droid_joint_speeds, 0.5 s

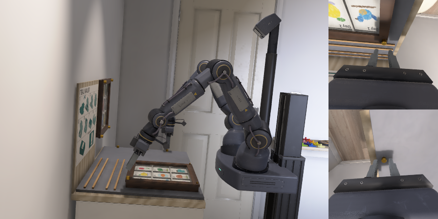R joints 1 31 -26 107 -8 37 -17, 420 -350 886, 1 1 -100, -2 100 1, 30. L joints -8 38 -27 91 7 23 -20, 600 310 941, 45 0 -90, -1 100 0, 28. Torso joints 536. Base. Camera 521 1636 1332, -3 -99 -11, -100 2 8

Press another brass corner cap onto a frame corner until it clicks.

[-0.01, 0.00, 0.00, 0.00, 0.00, 0.00, 0.01, 0.73, 0.01, 0.00, 0.01, -0.01, 0.00, 0.00, -0.01, 0.75, 0.000, 0.000, 0.000, 0.000]
